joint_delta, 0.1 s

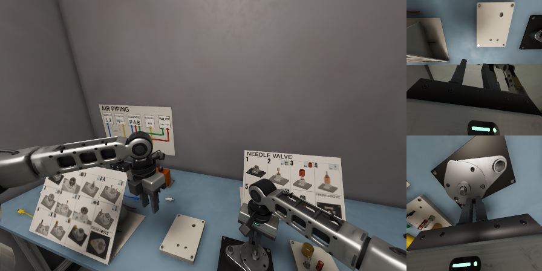R joints 72 -2 -85 59 72 -85 -115, 484 53 70, 0 0 -100, 6 100 0, 9. L joints 104 86 -101 124 93 -92 38, 328 357 213, 0 0 -100, 0 -100 0, 35. Torso joints 468. Base. Camera 121 46 563, 82 47 -33, 49 -87 0

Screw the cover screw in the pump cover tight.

R488498521501480489777491 L501500500500501499500499 B500500500
